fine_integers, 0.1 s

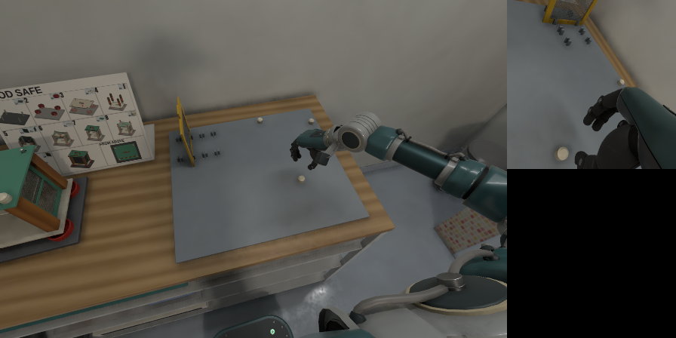R 506 -292 123, 0 0 -100, 89 46 0, 35, tips 15 22 124, 24 72 125, 6 72 125, -10 40 66, -21 39 60. Base. Head -16 55. Camera 122 -26 708, 56 -16 -82, -27 -96 0
50582,-29231,12254,-16344,-26828,-48,3497,1484,2174,12424,2375,7155,12523,644,7188,12513,-989,4017,6580,-2136,3906,6003,0,0,0,-2771,9537

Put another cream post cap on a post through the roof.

50760,-30212,10077,-16219,-26887,-56,3505,1482,2242,12449,2370,7143,12495,640,7201,12483,-990,4018,6564,-2112,3837,5951,-6,1,0,-2768,9536
